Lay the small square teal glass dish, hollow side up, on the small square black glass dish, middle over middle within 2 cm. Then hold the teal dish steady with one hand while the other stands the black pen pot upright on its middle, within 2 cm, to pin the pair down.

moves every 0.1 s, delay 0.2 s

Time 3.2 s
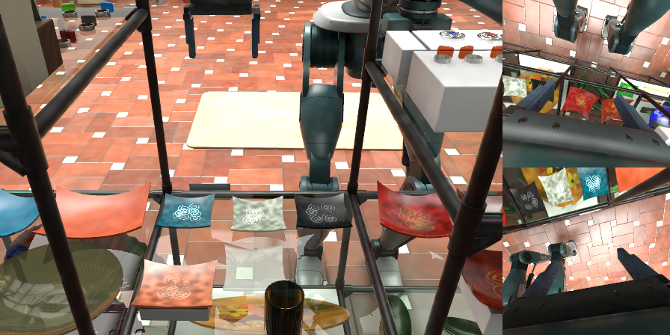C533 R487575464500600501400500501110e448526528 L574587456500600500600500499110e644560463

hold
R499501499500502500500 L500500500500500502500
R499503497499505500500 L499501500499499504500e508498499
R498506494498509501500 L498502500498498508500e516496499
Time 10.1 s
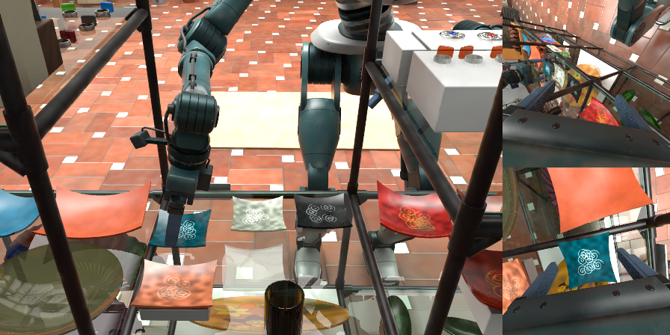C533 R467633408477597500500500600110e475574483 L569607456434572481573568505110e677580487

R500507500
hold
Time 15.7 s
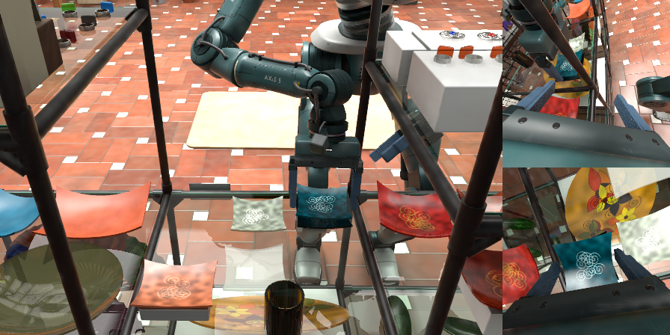C533 R534632418498597477400500508100e481579484 L563620443423557472507552585110e664592506

R500505500
R500500500
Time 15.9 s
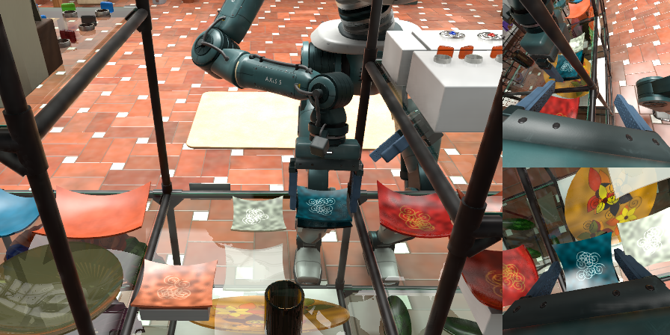C533 R534632418498597477400500508100e482579484 L563620443423557472507552585110e664592506

hold
hold
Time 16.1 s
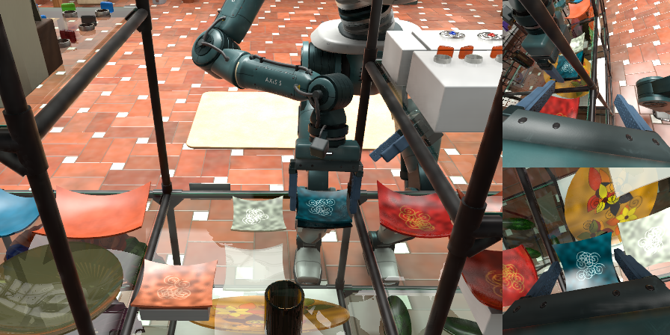C533 R534633418498597477400500508100e482580484 L563620443423557472507552585110e664592506

hold
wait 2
R500500500500500500514
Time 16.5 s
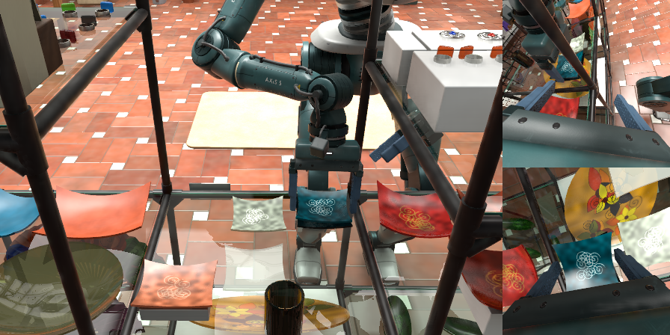C533 R534633418498597477400500508100e482580484 L563620443423557472507552585110e664592506

hold
hold
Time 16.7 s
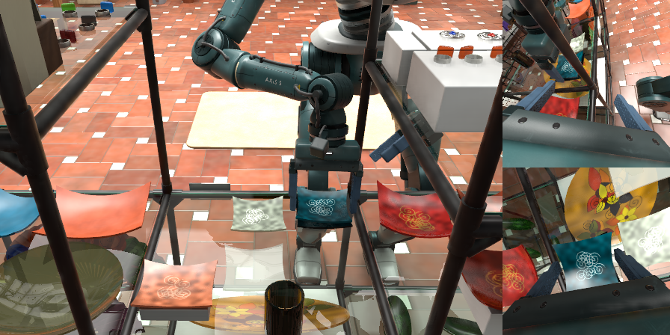C533 R534633418498597477400500508100e482580484 L563620443423557472507552585110e664592506

hold
hold
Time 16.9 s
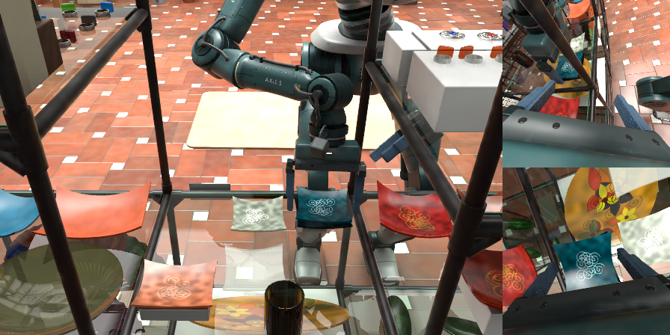C533 R534633418498597477400500508110e482580484 L563620443423557472507552585110e664592506

R499495499499500500500 L499501499502500500500
R499486498 L497502497504500501500
R497480494497498499500 L496504495507500501500
R495479487495497499500 L497506494509500501500
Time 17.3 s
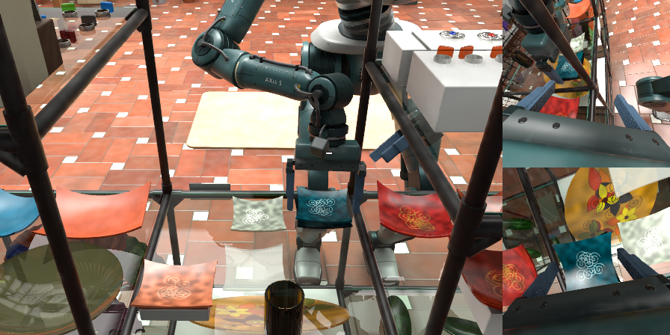C533 R534632418498597476400500508110e482579484 L563620443423558472507551586110e663592506

R489483476492496499500 L498508491511499502500
R484487463490495499500 L498509488513499503500
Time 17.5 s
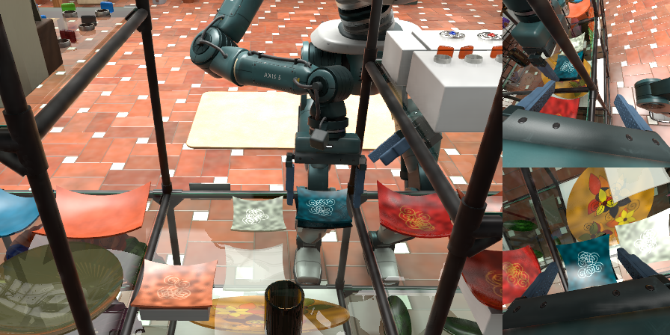C533 R533628417499597475400500507110e481578483 L562621442422558475507547588110e662593504

R479493453488495499500 L498507483513500503500
R479497448487495499500 L498504479513500502500
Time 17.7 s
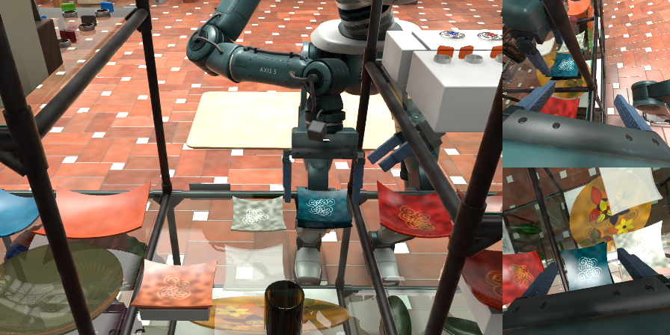C533 R532625412500595470400501504110e479577483 L561622441422559479506540591110e661593501

R478499447485494499500 L498500474513500502500
R478498446484494499500 L495495469514500502500
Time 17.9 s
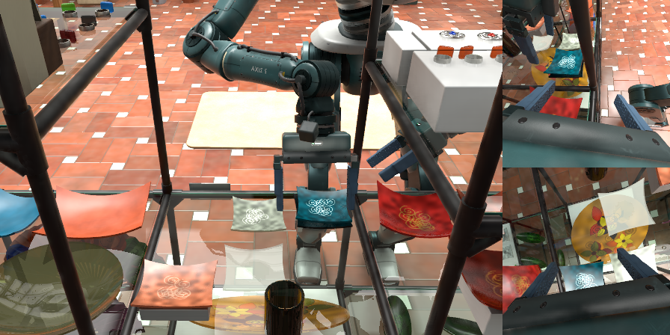C533 R527623403502592462400502500110e478575481 L561624437421559485505531595110e660592497

R479495449484495500500 L490491468513501502500
R481489453486496500500 L483489469512502501500
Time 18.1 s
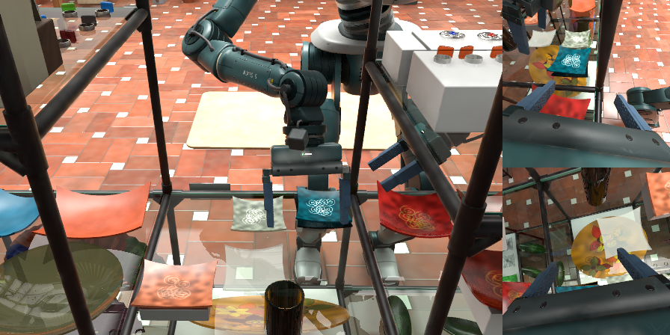C533 R524623395504590456400503497110e478574479 L561624434420559489505524597110e657592491

R483488459489497501500 L479491476509502501500
R484491462492498501500 L477495486507502501500
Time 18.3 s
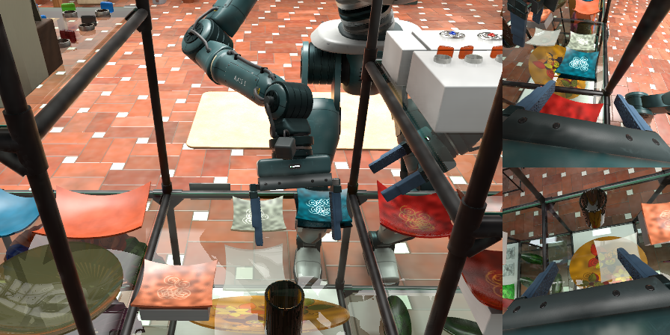C533 R518622381507583444400502492110e478573477 L559623425419558497505512599110e652590484

R488498469494499501500 L479501494505501500500
R494503478496499500500 L483504498
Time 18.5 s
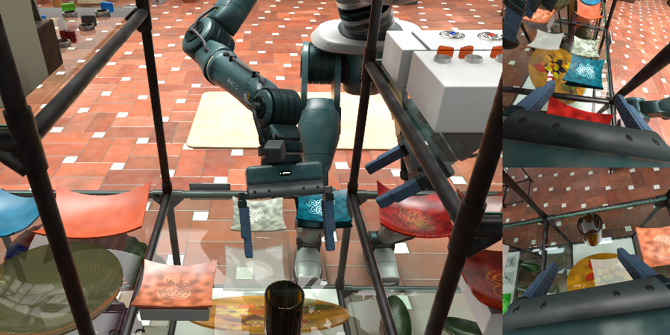C533 R515619372508578438401501489110e479572475 L554621420418558502507505600110e646588477

R498505489 L490504500501500500500
R500503495 L496502501
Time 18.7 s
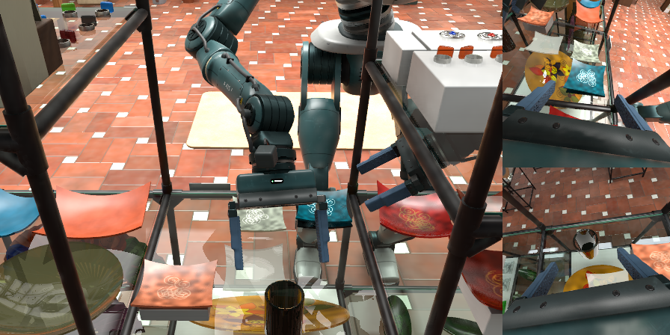C533 R512619365508575434401500488110e481570471 L550620418418557506508501600110e642587474

R500501499
L500500500
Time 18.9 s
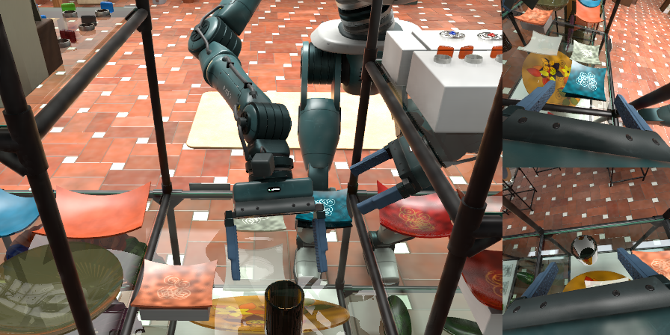C533 R511620362509574433401500488110e483570470 L547621418418557506508500600110e639586473

R500500501500500500493
R501503498 L498503500
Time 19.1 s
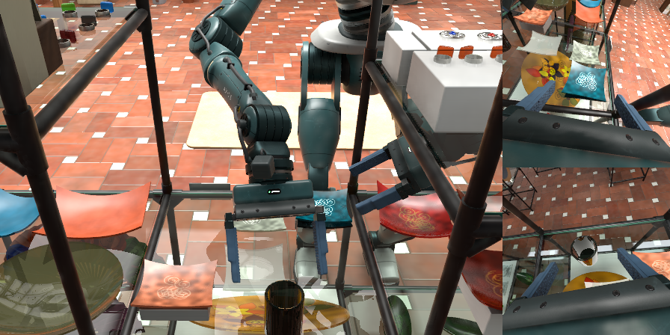C533 R511620362508574433401500487110e483570469 L547622419418557506508500600110e639586473

R501508493500501500500 L494507501
R503512488500501500493 L489511502
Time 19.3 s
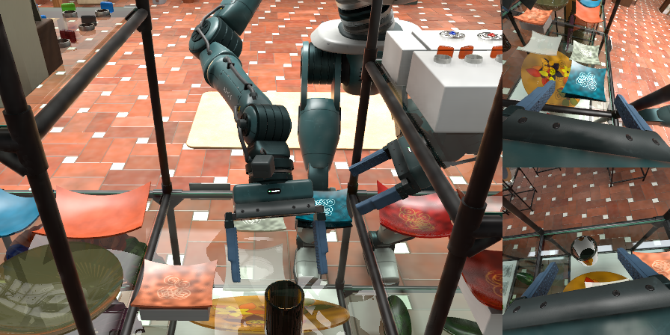C533 R511620362509574433401500487109e483570469 L547622418418557506508500600110e639586473

R503516486 L487514502500501500500
R503516485500500500493 L486514502
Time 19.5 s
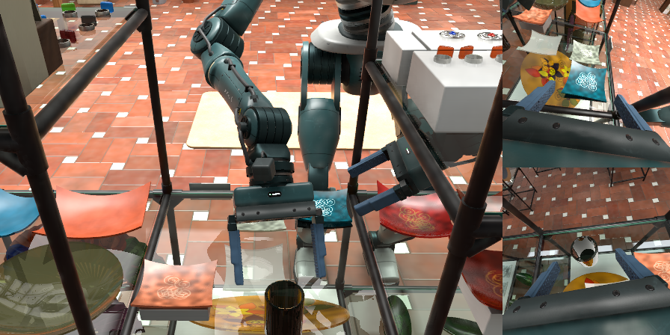C533 R511621361508574433401500488103e485570468 L546622418418557506508500600110e638587473

R502515486 L487513501
R502511489500500500493 L490511501
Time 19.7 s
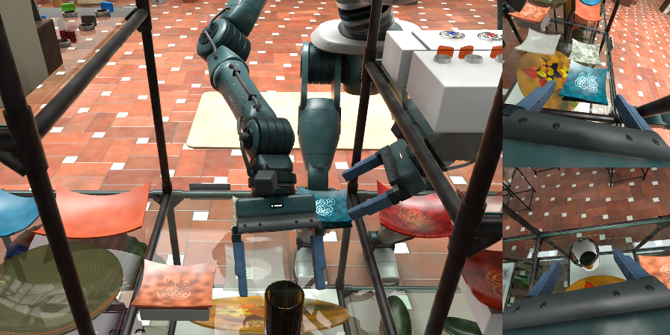C533 R512624358508574433401500488096e488570466 L543626419418557507508500600110e635587473

R501508493 L493508501
R500504496500500500493 L496504501
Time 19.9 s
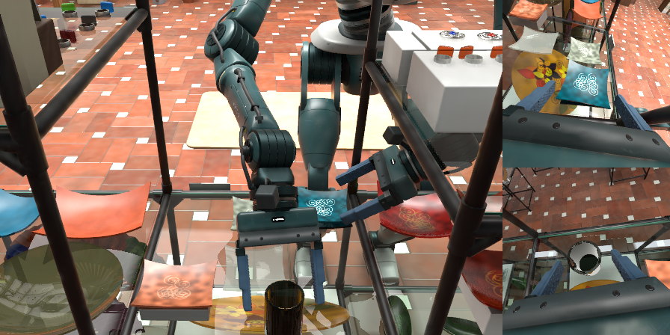C533 R513628355508574433401500488089e492570463 L540628419418557507509500600110e632586473

hold
hold
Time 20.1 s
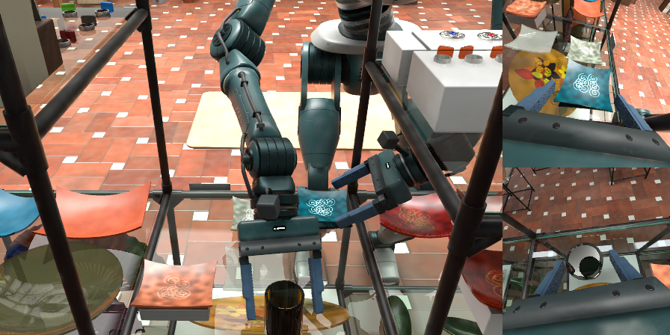C533 R513629354508574433401500488082e495569461 L539630419418557507509500600110e631586473

R501500500500500500494 L500500500500500499494
hold
